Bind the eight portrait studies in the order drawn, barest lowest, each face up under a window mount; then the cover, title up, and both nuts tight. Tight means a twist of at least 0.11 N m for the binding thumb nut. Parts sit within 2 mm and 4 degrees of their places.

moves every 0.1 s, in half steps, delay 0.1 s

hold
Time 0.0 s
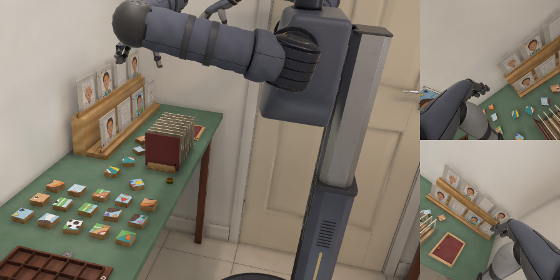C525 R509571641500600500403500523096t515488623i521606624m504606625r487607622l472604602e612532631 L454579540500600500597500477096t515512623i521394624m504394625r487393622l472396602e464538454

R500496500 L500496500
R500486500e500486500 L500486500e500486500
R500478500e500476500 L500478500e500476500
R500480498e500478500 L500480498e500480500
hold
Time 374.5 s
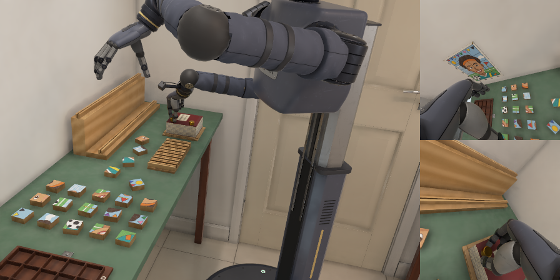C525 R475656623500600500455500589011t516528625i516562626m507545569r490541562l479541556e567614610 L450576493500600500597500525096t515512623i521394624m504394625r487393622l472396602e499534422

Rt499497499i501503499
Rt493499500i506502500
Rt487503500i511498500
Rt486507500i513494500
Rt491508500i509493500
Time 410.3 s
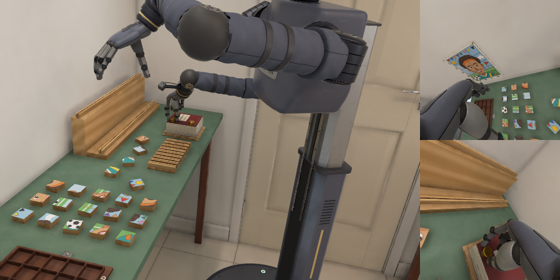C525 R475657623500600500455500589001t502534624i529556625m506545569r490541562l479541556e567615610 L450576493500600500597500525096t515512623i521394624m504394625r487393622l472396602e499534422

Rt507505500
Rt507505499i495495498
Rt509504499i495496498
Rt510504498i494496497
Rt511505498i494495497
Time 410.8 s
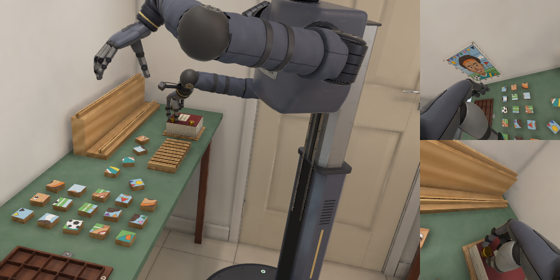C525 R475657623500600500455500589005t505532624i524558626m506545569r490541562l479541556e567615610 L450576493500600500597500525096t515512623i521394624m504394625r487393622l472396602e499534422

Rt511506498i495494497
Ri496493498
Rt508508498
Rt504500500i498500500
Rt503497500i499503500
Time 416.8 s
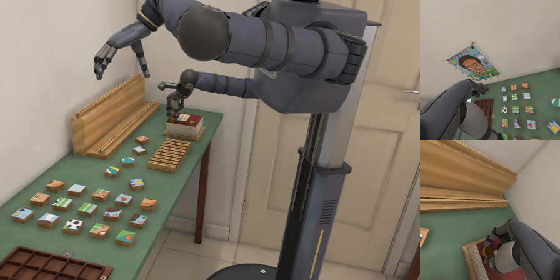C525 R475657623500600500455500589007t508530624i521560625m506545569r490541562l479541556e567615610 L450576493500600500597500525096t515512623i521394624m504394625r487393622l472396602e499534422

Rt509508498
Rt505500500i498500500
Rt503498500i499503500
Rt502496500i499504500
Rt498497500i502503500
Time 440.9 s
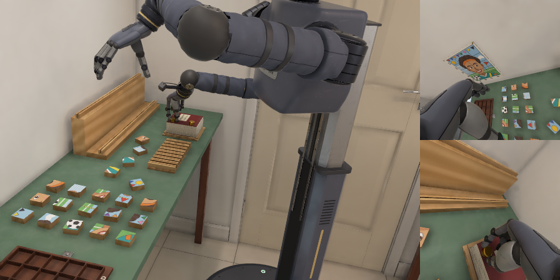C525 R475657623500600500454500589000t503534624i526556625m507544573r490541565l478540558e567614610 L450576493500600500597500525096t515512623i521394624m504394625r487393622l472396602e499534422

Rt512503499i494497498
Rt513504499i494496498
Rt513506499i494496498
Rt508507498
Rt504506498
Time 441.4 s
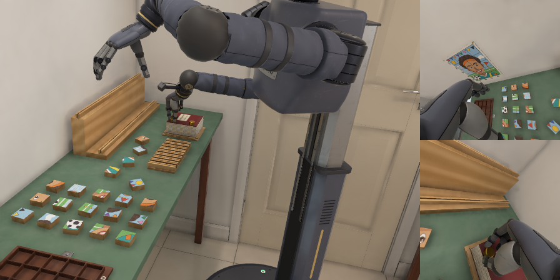C525 R473657623499600500454500589005t515531624i517559625m507544573r490541565l478540558e567615610 L450576493500600500597500525096t515512623i521394624m504394625r487393622l472396602e499534422

Rt501499499i499501500
Rt500493500i499507501
Rt500492501i499508501
Rt499494501
hold
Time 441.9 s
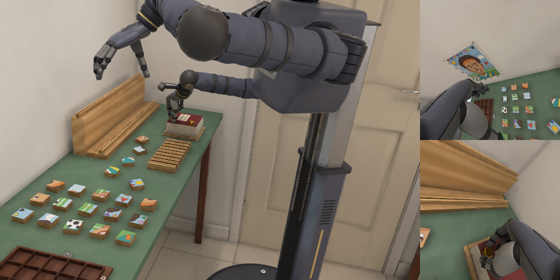C525 R475657623500600500454500589014t517526624i515565625m507544573r490541565l478540558e567614610 L450576493500600500597500525096t515512623i521394624m504394625r487393622l472396602e499534422

Rt498499500
hold
Rt500501500
Rt500501500i500502500m499500501r500500501l500500501
Rt499501500
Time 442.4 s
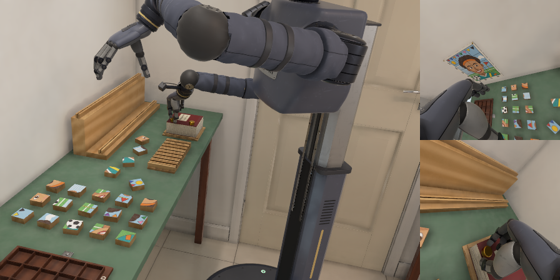C525 R475657623500600500454500589015t516525624i515566625m507544573r490541565l478540558e567614610 L450576493500600500597500525096t515512623i521394624m504394625r487393622l472396602e499534422

Rt499498500i500505500
R498498498t499497500l501499501
R498498496
hold
hold
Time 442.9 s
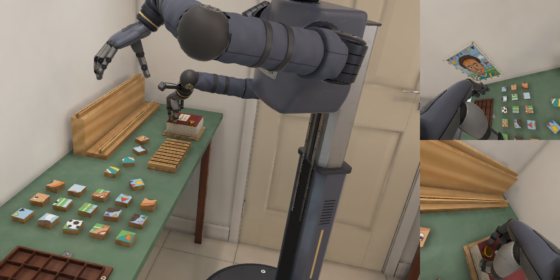C525 R474657623500600500454500589020t515522624i516571626m506544574r490541566l479539560e567615610 L450576493500600500597500525096t515512623i521394624m504394625r487393622l472396602e499534422

hold
Rt500505500i499495500
hold
Rt500505500i500495500
Rt500504500i500494500
Rt500503500i500494500
Rt500503500i500494500
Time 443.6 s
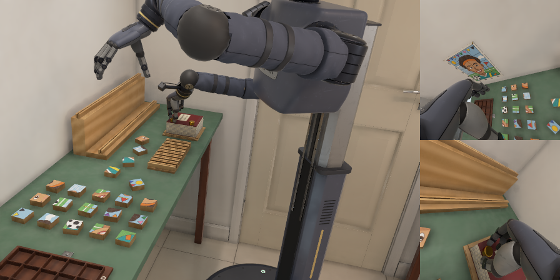C525 R474657623500600500454500589011t515529624i515564626m506544574r490541566l479539560e567615610 L450576493500600500597500525096t515512623i521394624m504394625r487393622l472396602e499534422

Rt500503500i500499499
Rt500501500i501495499
Rt501506498i502491497m500500498r500500499l500501498
Rt501510497i502487496m500500497r500500497l501500497
Rt501510497i502487496m500500497l501500497
Rm500500497r500500497l501500497 L500500498
Rm500500497r500500497
Rm500500497l500500498
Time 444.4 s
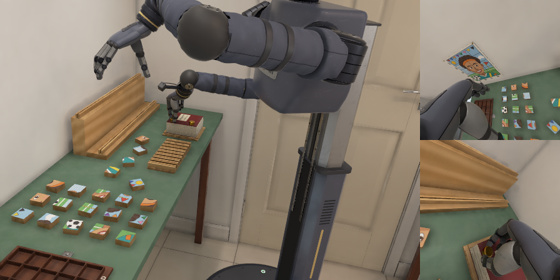C525 R474657623500600500454500589008t515530624i516562626m506544571r490540562l480539556e567615610 L450576493500600500597500525096t515512623i521394624m504394625r487393622l472396602e499534422

Rm500500497r500500497l500500498
hold
Rm500500497r499501497l500501498
hold
Rm500500497l500501498
hold
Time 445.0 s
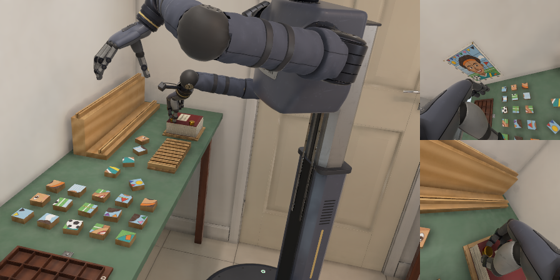C525 R474657623500600500454500589008t515530624i516562626m506544565r490541557l479541552e567615610 L450576493500600500597500525096t515512623i521394624m504394625r487393622l472396602e499534422

Rm500501498r500501499l500501499
hold
hold
Rm500500499r500501499l500501499
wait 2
Rt501507498i501493498m500500501r500499501l500499501
Rt500496500i500504500m500500503r500499502l500499502
Rt498495500i501505500r500499503l501499503
Rt494497500i506503500m500500503r500500503
Rt489501500i511498500m500500502
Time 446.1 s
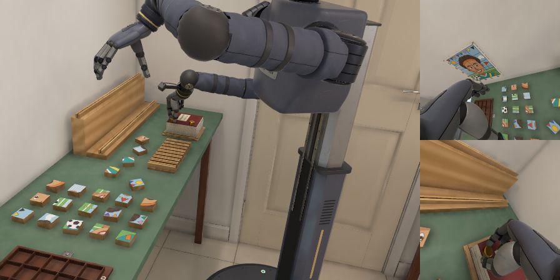C525 R475657623500600500454500589014t514527624i517566626m506545565r490541558l478541553e567615610 L450576493500600500597500525096t515512623i521394624m504394625r487393622l472396602e499534422

Rt487506500i512494500m500500502r500500502l500500501
Rt491508500i509493500m500500502l500500501
Rt499509500i502492499l500500501
Rt506511499i495489497r500500501
Rt510512498i493487496m500500501l500500501
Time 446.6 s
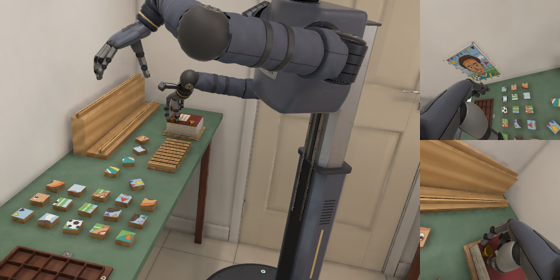C525 R475657623500600500454500589002t501534624i530557625m506545568r490541561l478541555e567615610 L450576493500600500597500525096t515512623i521394624m504394625r487393622l472396602e499534422

Rt511508499i495492498
Rr500500501
Rt511508499i495493497
Rt512508497i495493496
Rt513509497i494493496
Ri494492496m500500501
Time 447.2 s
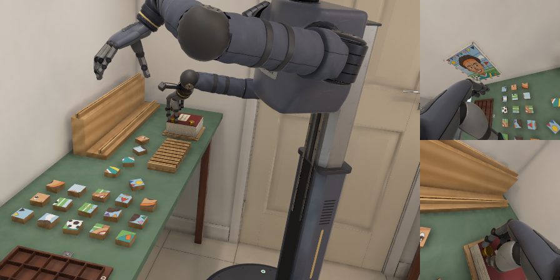C525 R474657623500600500454500589003t507533624i524556625m506545569r490541562l478541556e567615610 L450576493500600500597500525096t515512623i521394624m504394625r487393622l472396602e499534422

Rt510511496i495492497
Ri496492497l501500501
Rt506511496
Rt499494501i497506501
Rt498490501i498510501 L504498502
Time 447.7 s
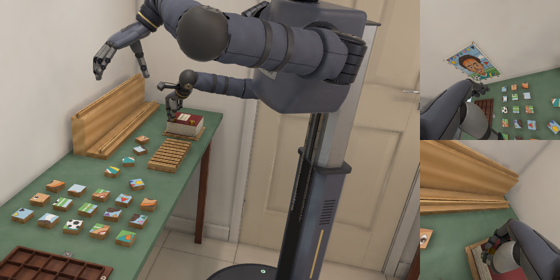C525 R473657622499600500454499589000t519537623i517556624m506545570r490541562l479541556e566615610 L450576493500600500597500525096t515512623i521394624m504394625r487393622l472396602e499534422

Rt497489501i497510501
Rt495494501i502506501
Rt489499500i508500500
Rt485505500i513496500 L498500498
Rt486507500i512493500
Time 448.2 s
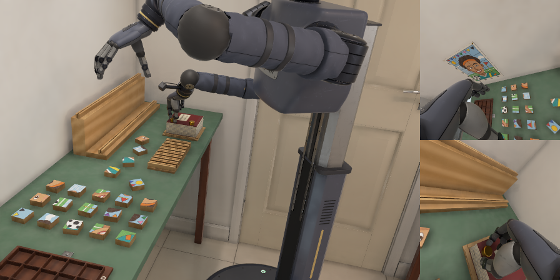C525 R475657623500600500455500589014t510527624i521565626m506545570r490541562l479541556e567615610 L450576493500600500597500525096t515512623i521394624m504394625r487393622l472396602e499534422

Rt494508500i506493500
Rt503510499i498490498
Rt510512498i494488496
Rt512508499i494491497
hold
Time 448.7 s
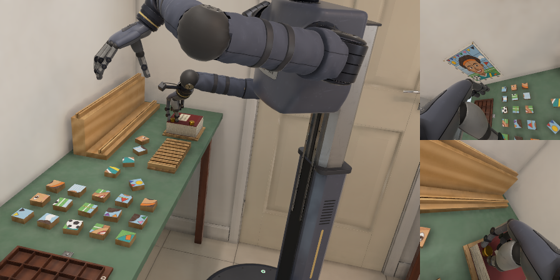C525 R475657623500600500454500589000t503536624i527555625m506545570r490541562l479541556e567615610 L450575493500600500597500525096t515512623i521394624m504394625r487393622l472396602e499534422

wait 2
Rt511508498i496493497
Rt512508498
Ri495492497
Ri496492497
Rt513509498
Rt501499500i499503500
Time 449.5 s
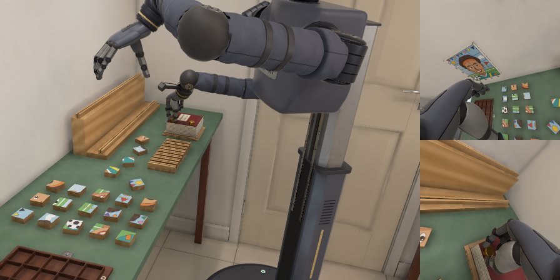C525 R474657622500600500454500589004t509533624i523557625m506545570r490541562l479541556e567615610 L450576493500600500597500525096t515512623i521394624m504394625r487393622l472396602e499534422

Rt499497499i501505500
Rt496496499i502507500
Ri503504500
Rt495500500i504501500
Rt494503500i505497500
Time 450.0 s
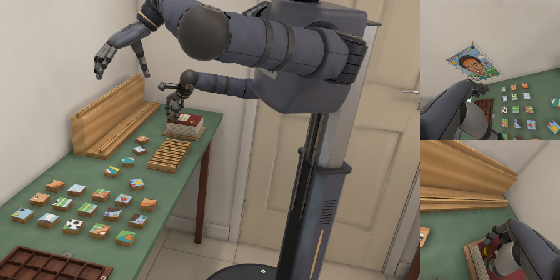C525 R475657623500600500454500589011t505528624i526564625m506545570r490541562l479541556e567615610 L450575493500600500597500525096t515512623i521394624m504394625r487393622l472396602e499534422

Rt494505500i505496500
Rt497505500i503495500
Rt503507500i499493499
Rt508510499i494489497
Rt511512498i493488496
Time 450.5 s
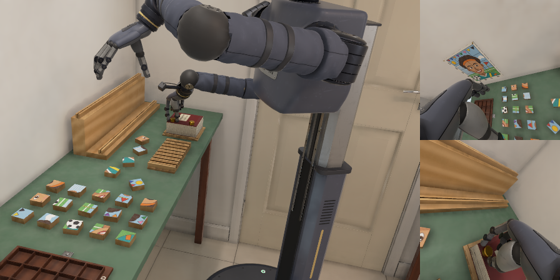C525 R475657623500600500454500589000t502535624i528555625m506545570r490541562l479541556e567615610 L450576493500600500597500525096t515512623i521394624m504394625r487393622l472396602e499534422

Rt511508500i495493498
hold
hold
hold
Rt511508499i497493497
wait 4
Rt501499499i501502500
Rt498497499i503505500
Rt498497500
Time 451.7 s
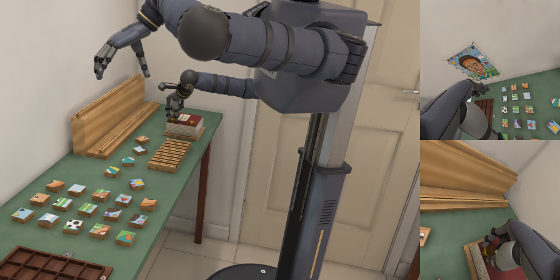C525 R475657623500600500454500589002t503534624i527557625m506545570r490541562l479541556e567615610 L450576493500600500597500525096t515512623i521394624m504394625r487393622l472396602e499534422

Ri503502500
Rt498500500
Rt498501500i502499500
Rt498502500
Rt502504500i498496500
Rt507508499i494491498
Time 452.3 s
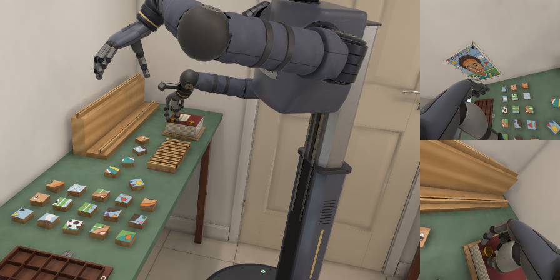C525 R474657623500600500454500589004t499533624i531560625m506545570r490541562l479541556e567615610 L450576493500600500597500525096t515512623i521394624m504394625r487393622l472396602e499534422

Rt511511499i493488497
Rt512508500i495492498
hold
Rt510507499
Rt510507499
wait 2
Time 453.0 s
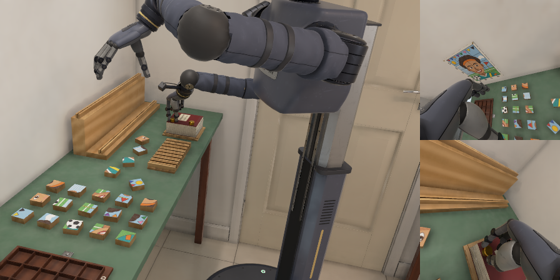C525 R475657623500600500454500589000t503536624i526556626m506545570r490541562l479541556e567615610 L450576493500600500597500525096t515512623i521394624m504394625r487393622l472396602e499534422

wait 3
Rt508510498i496491496
Rt504506499i499496498
Rt499499500i503502500
Rt497497500i504504500
Rt501495500i501506500
Rt506493500i495507500
Rt512493500i490507500
Rt512495500i489505500
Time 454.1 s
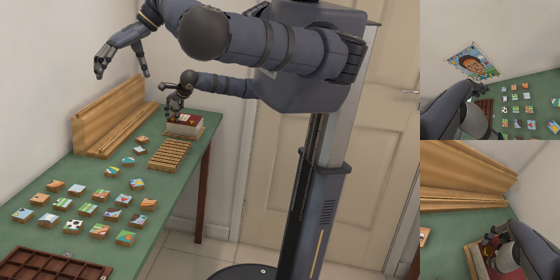C525 R474657623500600500454500589009t505530624i526563625m506545570r490541562l479541556e567615610 L450576493500600500597500525096t515512623i521394624m504394625r487393622l472396602e499534422

Rt499501500i501500500
Rt502500500i497501500m500499503r500500502l500499501
Rt503499501i496501500m500499504r500499503l500498503
Rt505496500i495503500r500499503
R500496500t502493500i497507500
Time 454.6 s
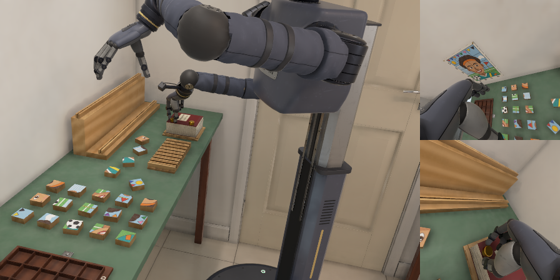C525 R474657623500600500454500589014t514527624i517567626m506544573r490541565l479539559e567615610 L450576493500600500597500525096t515512623i521394624m504394625r487393622l472396602e499534422

R500490500t501498500i499502500
R502476500t501492500i499509500
R506462498t500498500i499502500
R514446497t500490500i500510500e505488514
R524436493t500498500i500501500e511486517
